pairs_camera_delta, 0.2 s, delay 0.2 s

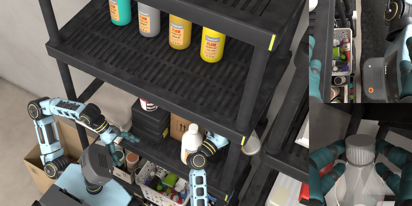R 308 62 1553, 69 -70 21, 59 36 -73, 31, tips 18 -23 131, 19 24 131, -19 28 131, -19 -29 131. L -120 202 1682, 62 71 32, -54 69 -48, 112, tips 19 66 131, 19 -66 131, -19 -66 131, -19 66 131. Camera 2593, -2 -61 -79

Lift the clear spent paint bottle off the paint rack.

R: position x=-52 y=+8 z=-22 rotation rx=-3.3 ry=+7.8 rz=-13.8 grip=-15 thumb thumb_x=+0 thumb_y=+17 thumb_z=-5 index index_x=+0 index_y=-24 index_z=-9 middle middle_x=+0 middle_y=-25 middle_z=-8 ring ring_x=+0 ring_y=+23 ring_z=-6 | L: position x=+0 y=+0 z=+0 rotation rx=+0.1 ry=+0.0 rz=+0.0 ring ring_x=+0 ring_y=+0 ring_z=+0
